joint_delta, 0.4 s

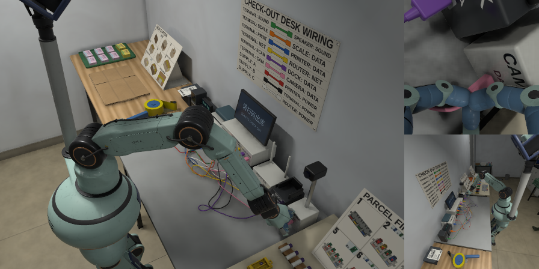R joints 40 61 83 -103 -23 128, 570 -381 30, 56 -2 -83, 44 -84 31, 1, tips 0 -10 133, 5 2 130, -9 4 134. Torso joints 322. Base. Camera -78 -919 1112, 36 68 -63, 88 -47 0

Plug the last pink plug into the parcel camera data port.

R499503495492499507499t500509495i495498496m512494491 B500500500
